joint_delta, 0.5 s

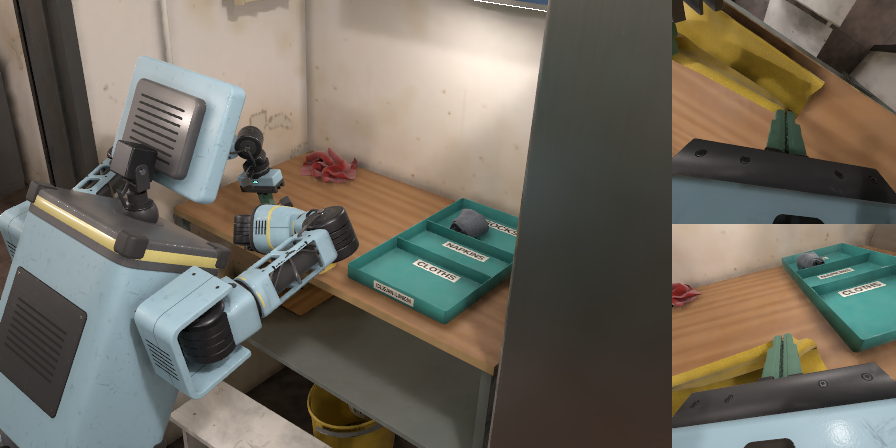R joints 131 5 -111 99 -146 94 110, 617 -9 72, 90 -21 -37, -20 -98 7, 2. L joints 126 32 -86 80 -87 85 -115, 622 163 78, 16 -15 -98, -26 95 -19, 2. Torso joints 371. Base. Camera -555 -1113 969, 66 58 -47, 66 -75 0

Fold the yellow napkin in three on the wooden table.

R482485510429495496516499 L501425502332538574251499 B500500500
